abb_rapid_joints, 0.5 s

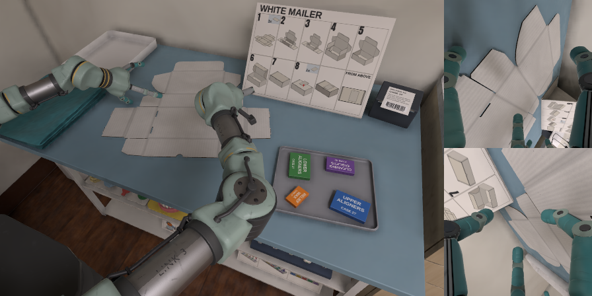R joints 76 25 -77 67 -153 55 90, 797 -154 953, 79 13 -60, -44 81 -40, 72, tips 0 -46 147, 38 22 147, -38 22 147. L joints 70 29 -66 68 -147 59 41, 777 189 927, 72 -19 -67, 69 34 64, 142, tips 0 82 147, 71 -40 147, -71 -41 147. Torso joints 355. Base. Camera 168 -425 1511, 58 30 -76, 40 -91 -6
T_ROB_R: MoveAbsJ [75.9,25.1,-77.4,67.2,-153.0,55.2,89.9], vmax, fine, tool0;
T_ROB_R: g_MoveTo 72.5;
T_ROB_R: Set_thumb [0.0,-45.5,146.8];
T_ROB_R: Set_index [37.7,21.8,146.8];
T_ROB_R: Set_middle [-37.9,21.5,146.8];
T_ROB_L: MoveAbsJ [69.6,28.7,-66.3,68.2,-146.9,59.0,40.7], vmax, fine, tool0;
T_ROB_L: g_MoveTo 142.1;
T_ROB_L: Set_thumb [0.0,82.0,146.6];
T_ROB_L: Set_index [70.9,-40.3,146.7];
T_ROB_L: Set_middle [-71.1,-41.0,146.6];
Set_torso [354.6];
Set_base [0.0,0.0,0.0];

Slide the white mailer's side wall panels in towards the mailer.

T_ROB_R: MoveAbsJ [71.1,23.0,-76.4,61.3,-154.7,46.2,91.5], vmax, fine, tool0;
T_ROB_R: g_MoveTo 73.8;
T_ROB_R: Set_thumb [0.0,-45.2,146.9];
T_ROB_R: Set_index [38.7,22.4,146.9];
T_ROB_R: Set_middle [-38.9,22.0,146.9];
T_ROB_L: MoveAbsJ [69.2,28.6,-66.2,67.9,-147.0,58.6,40.8], vmax, fine, tool0;
T_ROB_L: Set_index [71.1,-41.0,146.5];
Set_base [-0.1,0.1,0.0];
